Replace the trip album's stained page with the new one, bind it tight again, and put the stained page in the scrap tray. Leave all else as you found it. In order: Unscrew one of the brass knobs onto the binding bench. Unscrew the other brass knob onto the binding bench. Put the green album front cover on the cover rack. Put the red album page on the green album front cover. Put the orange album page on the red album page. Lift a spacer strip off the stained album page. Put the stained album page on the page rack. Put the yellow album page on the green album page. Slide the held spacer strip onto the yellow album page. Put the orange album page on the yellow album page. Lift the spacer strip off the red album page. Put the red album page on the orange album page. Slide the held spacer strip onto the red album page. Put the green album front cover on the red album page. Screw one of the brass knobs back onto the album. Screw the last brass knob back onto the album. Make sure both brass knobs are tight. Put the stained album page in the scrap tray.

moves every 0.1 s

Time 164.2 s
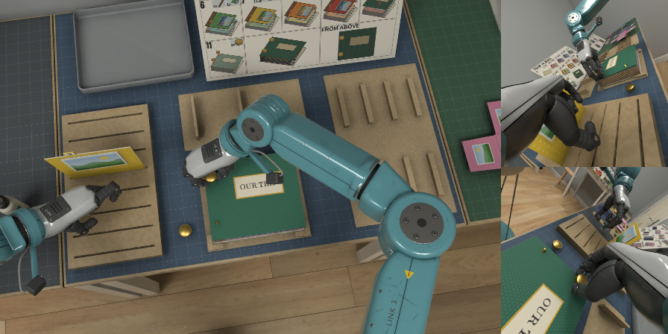C572 R483730318500600501404500472015t517531624i524561625m505561626e558673281 L435724300530594516432533434027t516482607i516423607m506457574e348669235

R500501502500452500500e450505513
R500501501500452500500
R500501501500456499500
R500501501499465499500e453497504
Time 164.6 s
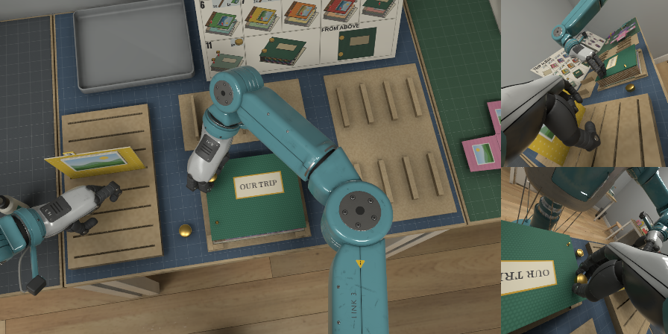C572 R483729318498600501443500418015t517532624i525561625m505562626e537675286 L435724300530594516432533434027t516482607i516423607m506457574e348669235

R499500501500476499500
R499500501500488499500
hold
hold
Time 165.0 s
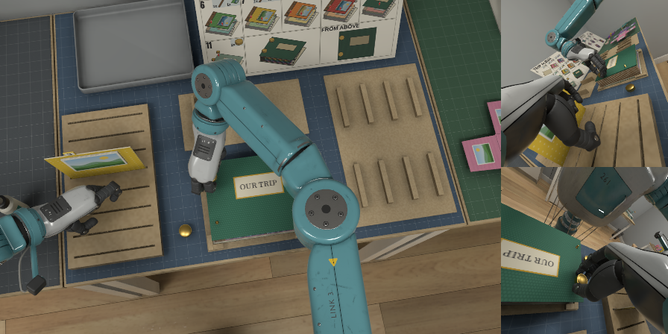C572 R483729318499600500463500407015t516532624i525561625m505562626e528674286 L435723300530594516432533434027t516482607i516423607m506457574e348670235

Rt498517494i498491497m500489495
Rt499507498i499496499m500495498
Rt500499500i500501500m500501500
Rt500499500i500501500
Rt500498500i500501500m500501500
Rt500498500i500502500m500502500
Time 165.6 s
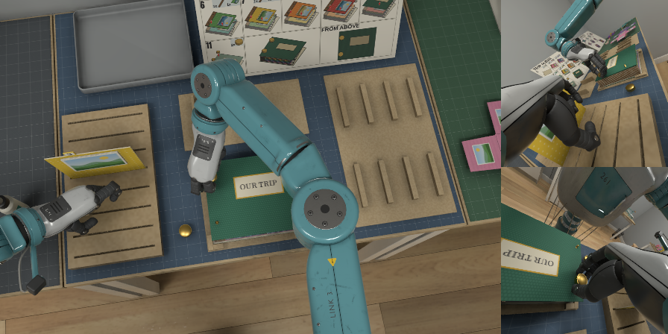C572 R483729318499600500463500407019t517530624i525563626m506564626e528674286 L435724300530594516432533434027t516482607i516423607m506457574e348670235

Rt500496500i500504500m500504500
Rt499491500i500510499m500510499
Ri499509500m500508499
Rt499495500i499505500m501505499
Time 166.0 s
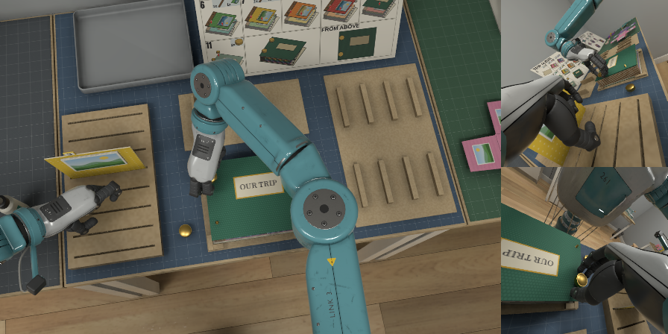C572 R483729318499600500463500407035t516522624i525572625m506572625e528674286 L435724300530594516432533434027t516482607i516423607m506457574e348670235

hold
hold
R500500500500501500500
R500500500500508500500
R500500500500518500500
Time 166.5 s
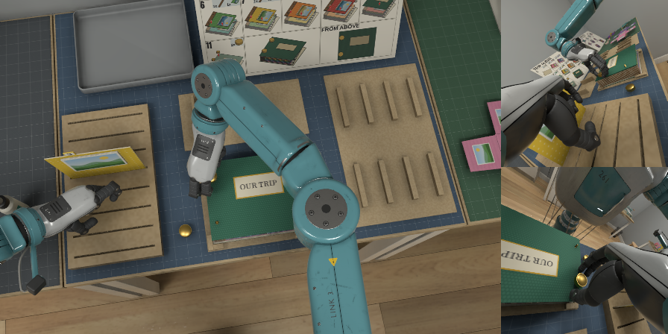C572 R483730318499600500458500409038t516520624i524573625m507574625e530674286 L435724300530594516432533434027t516482607i516423607m506457574e348670235

R501500500500530500500
R501500500500540500500e550497495
R501500499500546501500
R500500499500548501500
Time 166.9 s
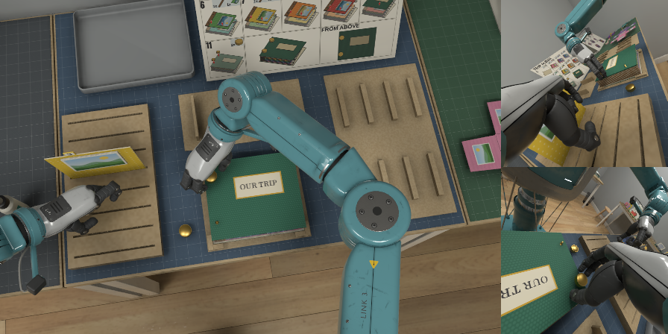C572 R483730318500600501418501443038t516520624i524573625m507574625e548673284 L435723300530594516432533434027t516482607i516423607m506457574e348670235

R500500500500548501500e545489486
R500500500500547501500
R500499499500544501500
R500499499500540501500e516470491
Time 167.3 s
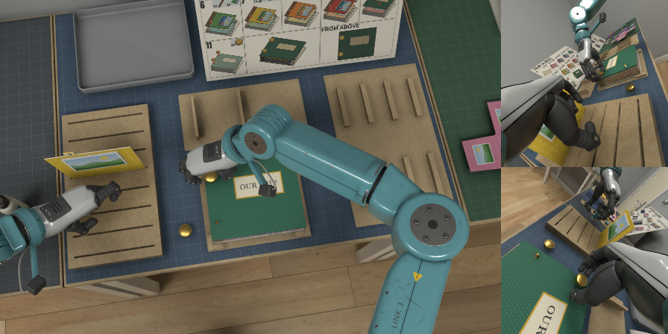C572 R483730318501600501400501508038t516520624i524573625m507574625e564667279 L435724300530594516432533434027t516482607i516423607m506457574e348669235

R500499499500537501500
R500500499500534500500
R500501499500531500500e498483498
R500500499500531500500
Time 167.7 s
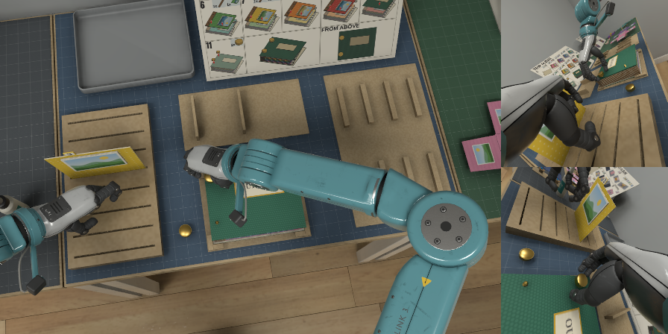C572 R483730317501600501416501555038t516520624i524573625m507574625e564655277 L435724300530594516432533434027t516482607i516423607m506457574e348669235

R500499500500536501500
R499499500500540501500
R499499501501544500500
R499500501501546500500
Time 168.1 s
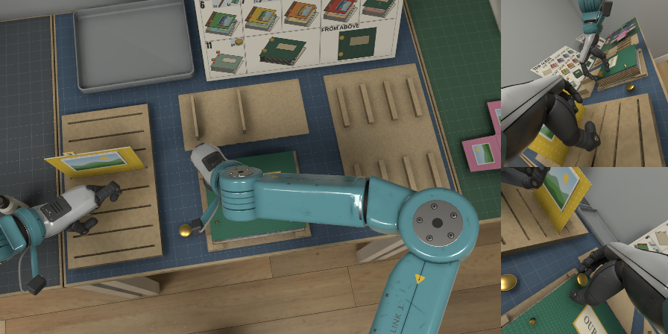C572 R483730317501600500459500591038t516520624i524573625m507574625e561656279 L435724300530594516432532434027t516482607i516423607m506457574e348669235

R499500501501547500500e465502513
R500500501500548500500
R500499501500548500500e458502510
R499499500500547500500
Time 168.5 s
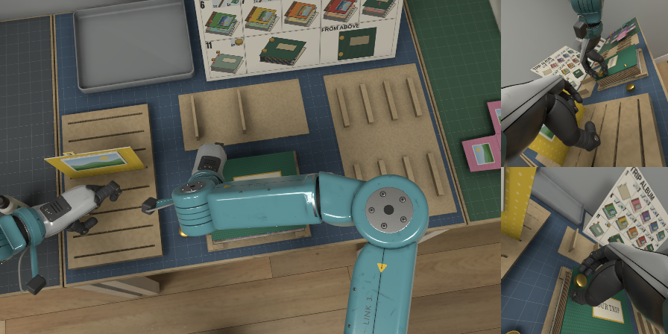C572 R483729318500600500526500596038t516521624i524573625m507574625e546658284 L435723301530594516432533434027t516482607i516423607m506457574e348670235

R499500499500540499500
R499502499499530499500
R500501500500518499500
R500500499500507500500
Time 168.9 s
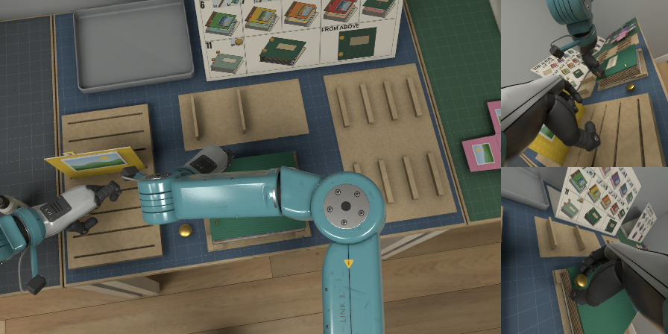C572 R483729317501600500566499575038t516520624i524573625m507574625e535661286 L435724301530594516432532434027t516482607i516423607m506457574e348669235

hold
hold
hold
Rt499504500i500496500m500496500
Rt499505500i500495500
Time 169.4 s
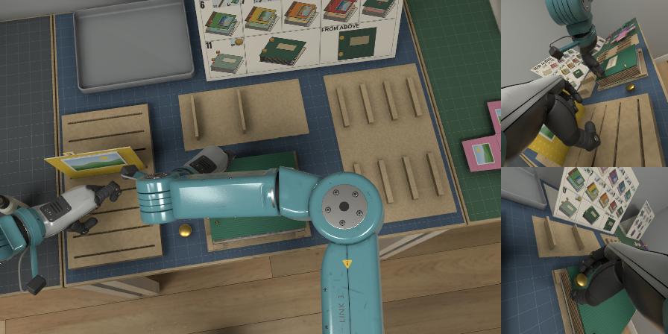C572 R483729317501600500567499574034t515522624i524571625m507572625e534661286 L435724300530594516432533434027t516482607i516423607m506457574e348669235

Ri500495500m500495500
Rt500504500i500495500m500495500
Rt500504500i500495500m500495500
Ri500495500m500495500
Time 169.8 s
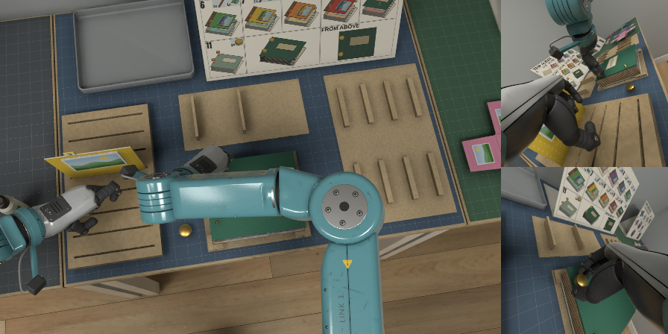C572 R483729317501600500567499574023t515527624i524565625m507566625e534661286 L435724300530594516432533434027t516482607i516423607m506457574e348669235

Rt500504500i500495500m500495500
Rt500504500i499500500m500498500
Rt500504500m500501500
Rt501505499i499495499m500497499
Rt501513496i499489497m499492497
Rt502521493i498485496m499487495
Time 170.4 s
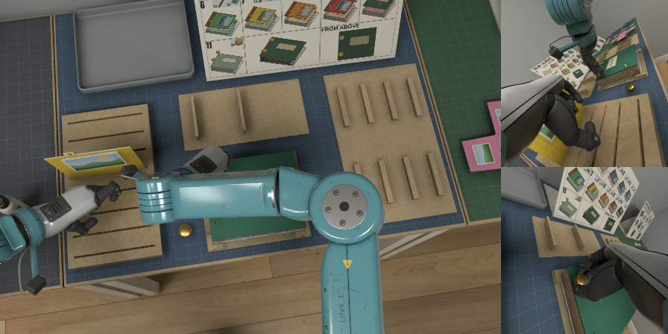C572 R483729317501600500567499574017t515531624i524563626m506563625e534661286 L435724300530594516432533434027t516482607i516423607m506457574e348669235

Rt502521492
R500500500t502522492m500488495
Ri498487495
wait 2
R500500500500490500500e506494499
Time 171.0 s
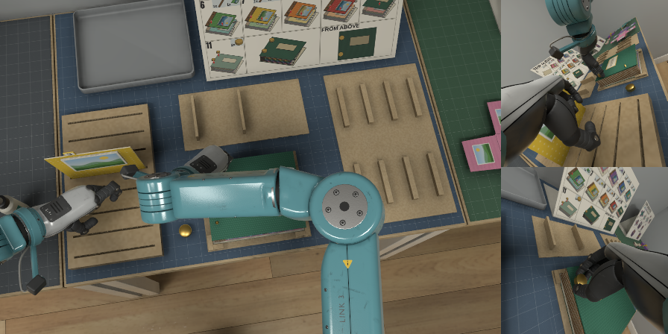C572 R483729317501600500567499574015t515531624i525561625m506562625e534661286 L435724300530594516432533434027t516482607i516423607m506457574e348669235

R500500500500479500500
R500500500500467500500
R500500500500458500500e535493494
R500500500500454500500
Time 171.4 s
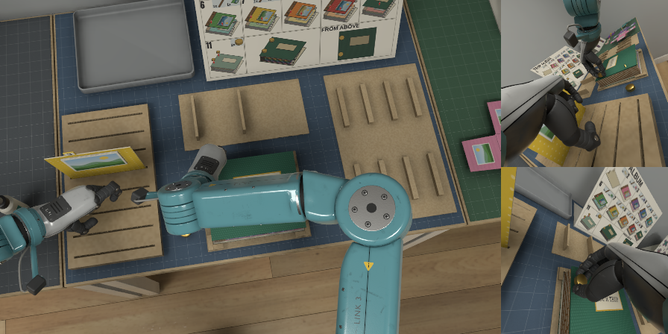C572 R483729317501600500528499596015t515531624i525561625m506561625e545658284 L435724300530594516432533434027t516482607i516423607m506457574e348669235

R500500500500453500500
R500500500499453500500e538498488
R500500500499453500500
R501501499500453500500e525495489
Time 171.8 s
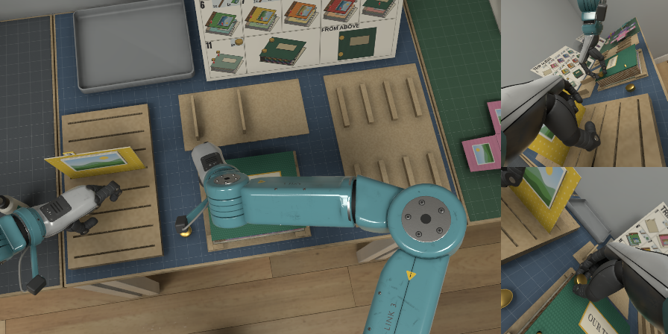C572 R483729317501600500460500592015t515531624i525561625m506561625e560657279 L435724300530594516432533434027t516482607i516423607m506457574e348669235

R501501499500454500500e514490492
R500501500499460500500
R500500501499467500500
R500500501500469500500e505517501
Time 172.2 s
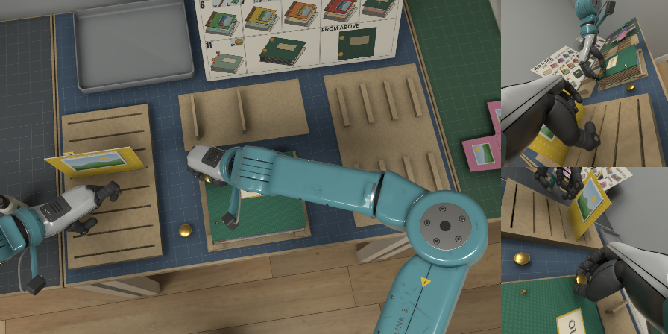C572 R483729317501600500416501554015t515531624i525561625m506561625e564654277 L435723300530594516432533434027t516482607i516423607m506457574e348669235

R500501502500467500500i497488496m499490496e507536503
R501501501500464500500e501542504
R501501501500460500500
R500501501500456500500
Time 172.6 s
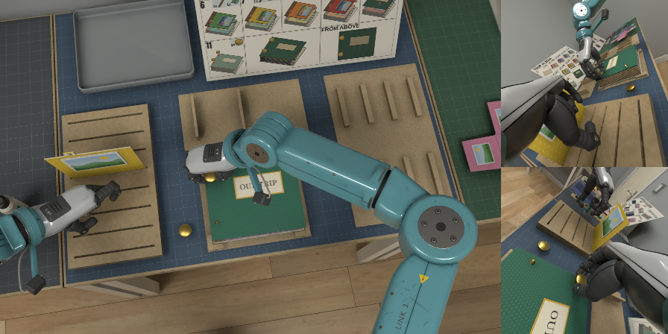C572 R483729318500600501400500505014t516532624i524561625m506561625e564669279 L435723301530594516432533434027t516482607i516423607m506457574e348669235

R500501501500453500500
R500501501500452500500e458510514
R500501500500452499500
R500501500500452499500
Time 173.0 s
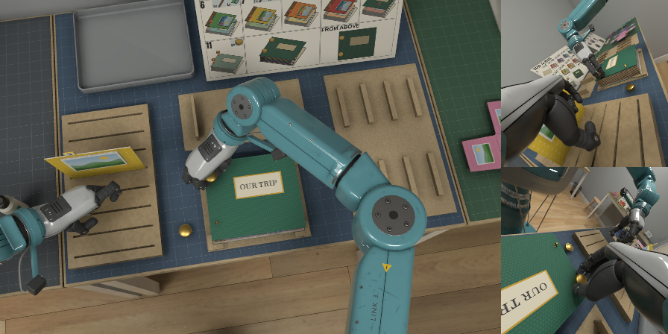C572 R483729318499600501419499441014t516532624i524561626m505561625e548674284 L435724300530594516432532434027t516482607i516423607m506457574e348669235

R500501500500455499500e444499507
R499501500500464499500
R499500500500476498500
R500501500500488498500
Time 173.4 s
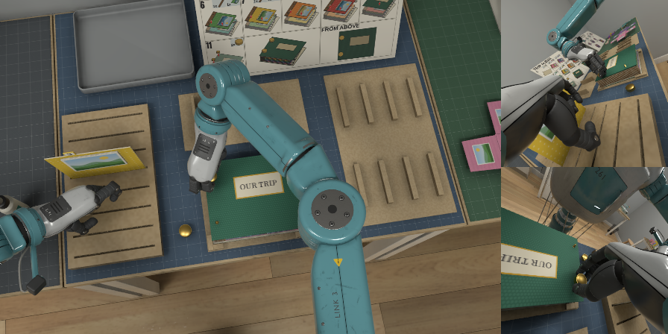C572 R483729318498600499459499409014t516532624i524561626m505561625e529674286 L435724300530594516432533434027t516482607i516423607m506457574e348669235

hold
R500501500501499499500t499521492i497487495
hold
hold
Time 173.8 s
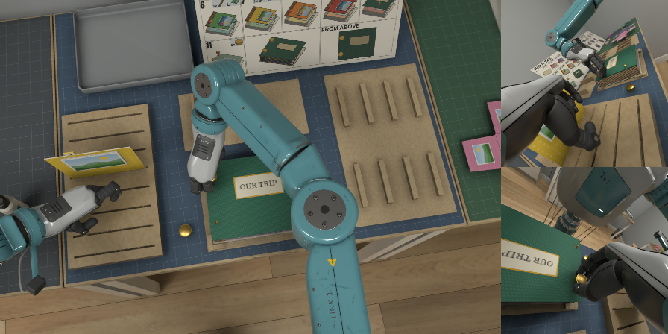C572 R483729318499600500463500407014t516532624i524561625m505561625e528674286 L435724300530594516432533434027t516482607i516423607m506457574e348669235

Rt500518493i498489496m500492497
Rt500508498i499495499m500497499
Rt500499500i500501500m500501500
Rt500499500i500501500m500501500
Rt500499500i500502500m500502500
Rt500498500i500502500m500502500
R500500500t500496500i500504500m500504500
Rt500490500i499510499m501510500
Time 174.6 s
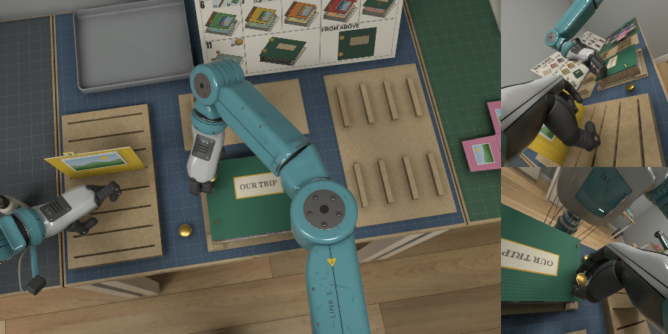C572 R483729318499600500463500407022t516528624i524566626m505564625e528674286 L435724300530594516432533434027t516482607i516423607m506457574e348669235

Rt500492500
Ri500505500m501506500
hold
R500500500500508500500
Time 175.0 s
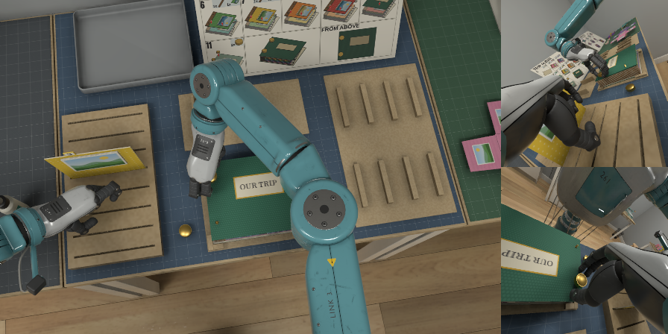C572 R483729318499600500463500407038t516521624i524574625m506573625e528674286 L435724300530594516432533434027t516482607i516423607m506457574e348669235

R501501500500518500500
R501501500500530500500e539497499
R501500500500541500500
R501499500500546501500
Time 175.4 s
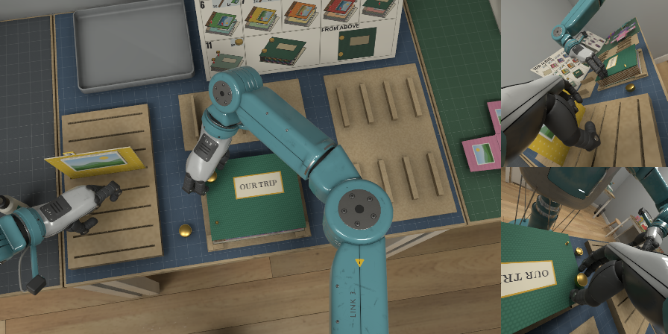C572 R483730318501600501429501430038t516520624i524573626m506573625e543673285 L435724301530594516432533434027t516482607i516423607m506457574e348669235

R501499500500547501500e552493488
R500500500500548501500
R500500499500548501500
R500499499500544501500e528478488
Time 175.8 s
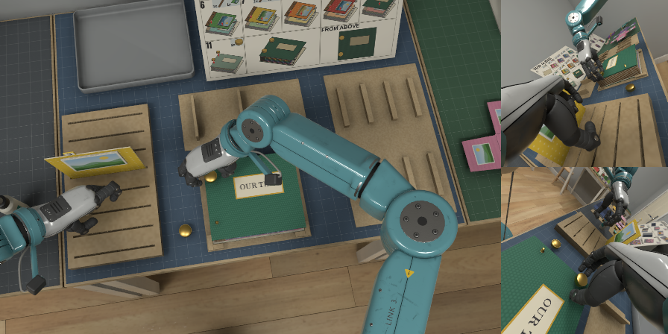C572 R483730318501600501400501492038t516520624i524573626m506573625e561669280 L435724300530594516432533434027t516482607i516423607m506457574e348670235

R500499500501540501500e515468491
R500499500500536501500
R500499499500533501500
R500501499500532500500e497482498
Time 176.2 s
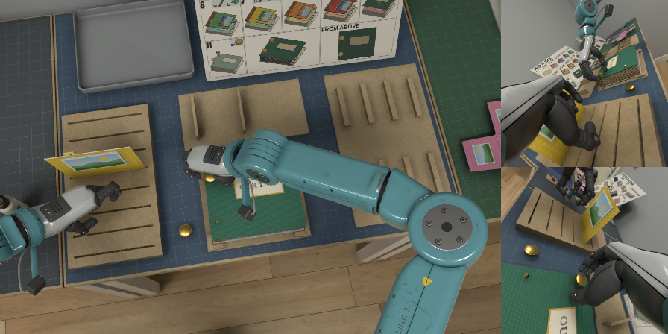C572 R484730318501600501411500545038t516520624i524573626m506573625e565657277 L435724300530594516432533434027t516482607i516423607m506457574e348669235

R500501499500532500500
R500500500500535500500
R499500500500538501500
R498499501501542501500
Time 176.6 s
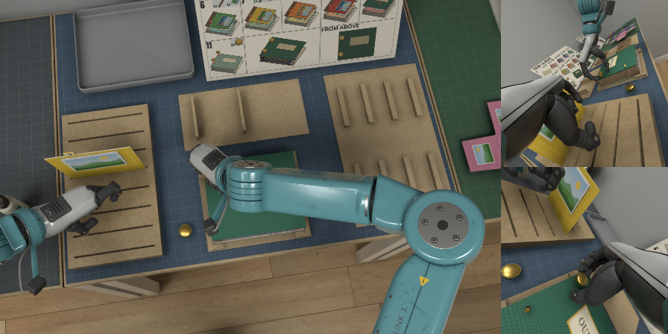C572 R484730317501600500443500582038t516520624i524573626m506573625e563656278 L435724300530594516432532434027t516482607i516423607m506457574e348669235

R499499501501546500500e474503512
R499499501500547500500
R499500500500548500500e461501512
R499499500500548500500
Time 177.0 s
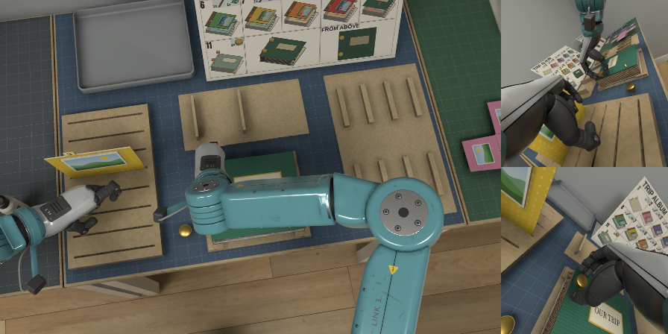C572 R483730318500600500508500600038t516520624i524573626m506573625e550657283 L435723301530594516432533434027t516482607i516423607m506457574e348670235

R500500499500548499500
R500501500500541499500e464506505
R499501500500531500500
R499500499500518500500
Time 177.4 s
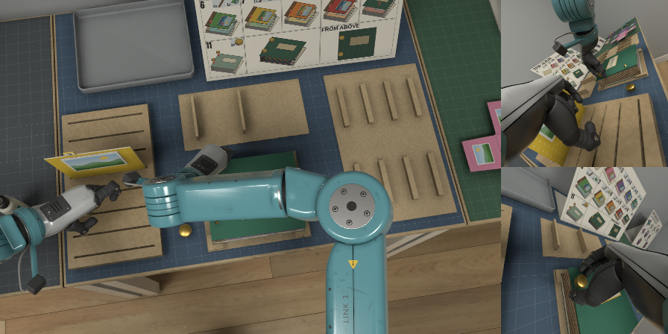C572 R483729318500600501562499579038t516520624i524573626m506573625e536660285 L435723301530594516432533434027t516482607i516423607m506457574e348669235

R500501499499507499500
hold
R500500500500500500500
hold
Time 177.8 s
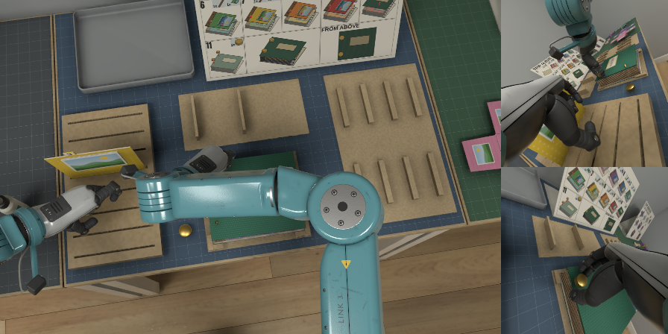C572 R483729317501600500567499574038t516520624i524573626m506573625e534660285 L435724300530594516432533434027t516482607i516423607m506457574e348669235

hold
Rt499504500i500496500m500497500
Ri500494500m500496500
Rt500504500m500496500
Rt500504500i500494500m500496500
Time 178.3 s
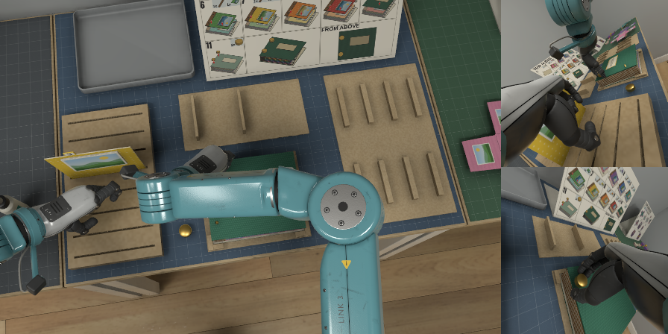C572 R482729317501600500567499575030t515524624i524568626m506570625e534660285 L435724300530594516432533434027t516482607i516423607m506457574e348669235

Ri500494500m500496500
Rt500503500i500494500m500496500
Rt500503500i500494500m500496500
Rt500504500i500499499m500496500
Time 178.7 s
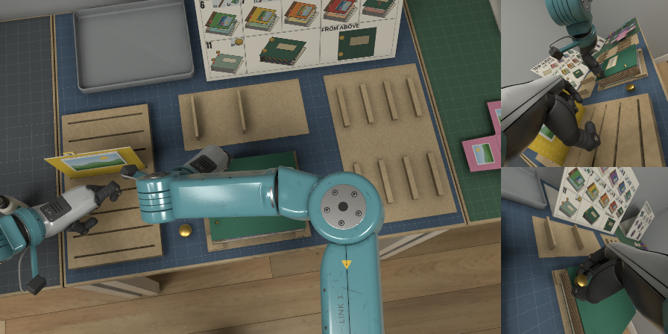C572 R483729318501600500567499575020t515528624i524562626m506564625e534660285 L435724301530594516432533434027t516482607i516423607m506457574e348669235

Rt500504500m500496500
Rt500499500i499500499m500495500
Rt500505499i499495499m500498499
Rt501513496i499491498m500495497
Rt502517495i499490498m500494497
hold
Rm499493497
Ri498491497
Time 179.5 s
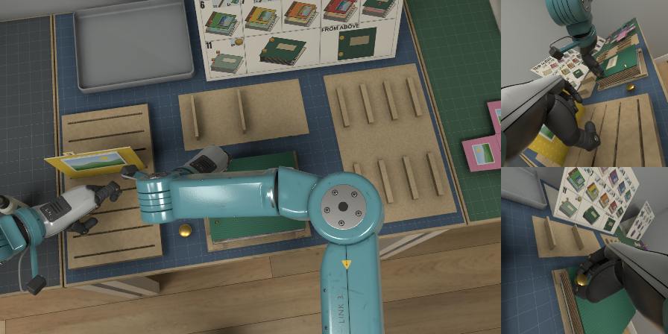C572 R483729317501600500567499575017t515530624i525562626m507562625e534660285 L435724300530594516432533434027t516482607i516423607m506457574e348669235

R500500500500493500500
R500500500500484500500
R500500500500471500500e523492497
R500500500500460500500t501516495i498490497
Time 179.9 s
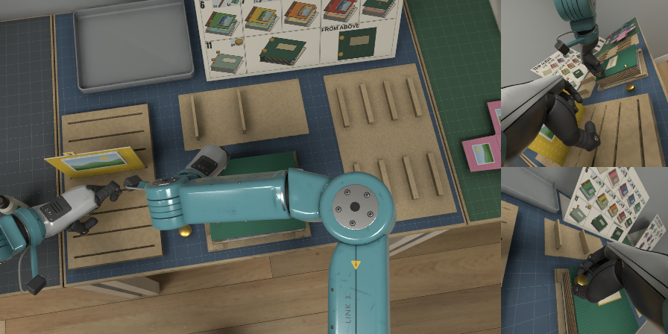C572 R483730318501600500548499588016t516530624i524561626m506561624e539659285 L435724300530594516432533434027t516482607i516423607m506457574e348669235

R501500500499454500500t501517495
R501500500499453500500t501519494i498489496m500492497e541495490
R501500500500453500500t501522493i498487496
R501500500500453500500
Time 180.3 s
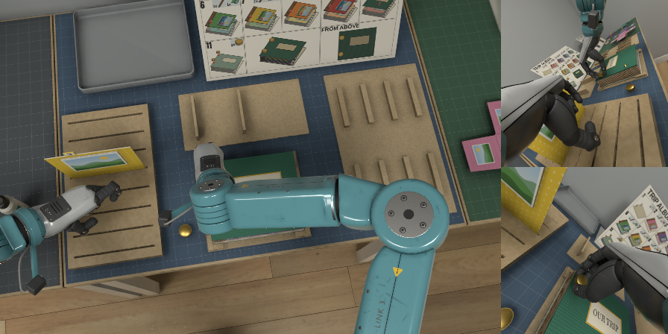C572 R483730317501600501481500598015t516531624i525561625m506561624e556657281 L435724300530594516432533434027t516482607i516423607m506457574e348669235

R502500500499453500500e529496488
R501501500499454500500m500491496
R501500500499459501500e508488494
R501500501499466501500
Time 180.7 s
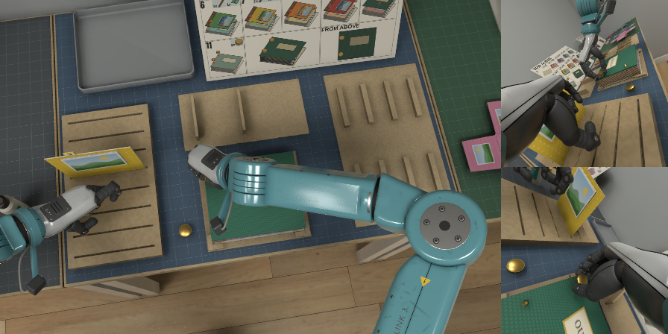C572 R483729317501600500425500566014t516532624i525561626m505562625e564654277 L435724300530594516432533434027t516482607i516423607m506457574e348669235

R500500502500470500500e504510500
R500500502500469500500e507530502
R500500502500466500500e504542504
R501500501500463500500
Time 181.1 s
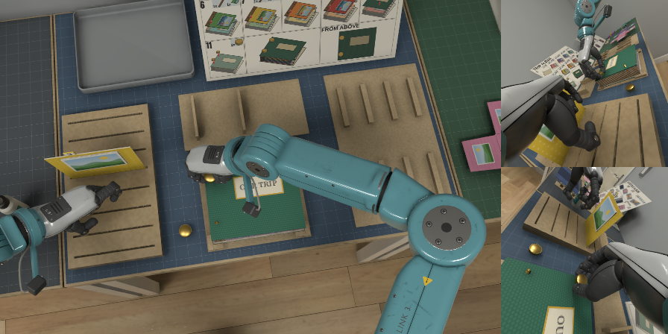C572 R483729318500600501405500531014t516532624i525561626m505561625e566664278 L435724300530594516432533434027t516482607i516423607m506457574e348670235

R501500501500458500500
R500500501500454500500
R500501501499452500500
R500501501499452499500e452507514
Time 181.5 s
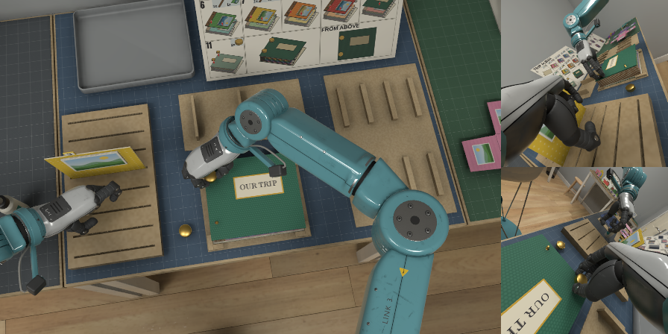C572 R483729318499600501408499462014t517532624i526561626m505561625e555674282 L435723300530594516432533434027t516482607i516423607m506457574e348670235

R500500501500452499500t499519493i496487495
R500500500500453499500
R500501500500461499500e449497504
R500500500500471499500
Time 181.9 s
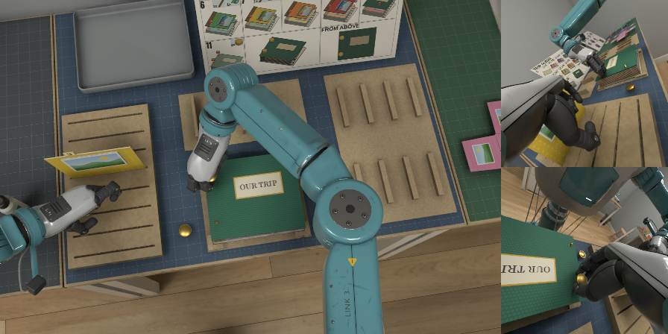C572 R483729318498600500449499414014t516532624i525561626m505561625e534674286 L435723301530594516432532434027t516482607i516423607m506457574e348670235

R500500500500483499500
hold
hold
hold
